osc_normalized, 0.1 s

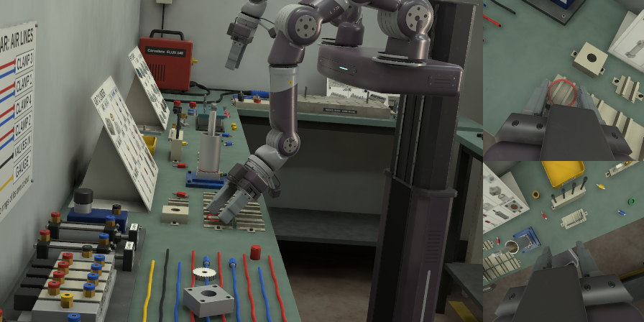R 336 -328 313, 23 -12 -97, -45 -89 0, 50. L 490 235 30, 66 13 -74, 20 -98 0, 57. Base. Camera 926 1858 543, -28 -93 -22, -96 26 9

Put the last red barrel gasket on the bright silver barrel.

[0.000, 0.000, 0.000, 0.000, 0.000, 0.000, -0.06, -0.013, -0.069, 0.098, 0.000, 0.000, -0.047, 0.00, 0.000, 0.000, 0.000]
